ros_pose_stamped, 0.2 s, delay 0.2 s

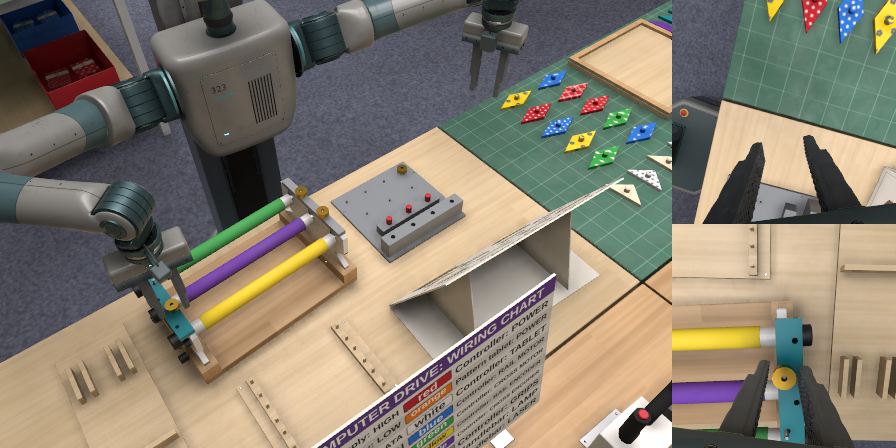R 560 -342 1026, 0 0 -100, -3 -100 0, 34. L 397 499 1059, 0 0 -100, 87 50 0, 45. Base. Camera 1224 -318 1902, -58 28 -76, 49 87 -6
right_pose: {position: {x: 0.5596, y: -0.3423, z: 1.0258}, orientation: {x: 1.000, y: -0.015, z: 0.000, w: 0.001}}
right_gripper: {position: 0.0342}
left_pose: {position: {x: 0.3972, y: 0.4986, z: 1.0594}, orientation: {x: -0.501, y: -0.865, z: 0.001, w: 0.001}}
left_gripper: {position: 0.0453}
base: {forward: 0.0000, left: 0.0000, turn_left: 0.000}

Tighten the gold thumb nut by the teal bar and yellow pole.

right_pose: {position: {x: 0.5596, y: -0.3431, z: 1.0253}, orientation: {x: 0.887, y: 0.462, z: -0.001, w: 0.000}}
left_pose: {position: {x: 0.3972, y: 0.4985, z: 1.0596}, orientation: {x: -0.501, y: -0.865, z: 0.000, w: 0.001}}
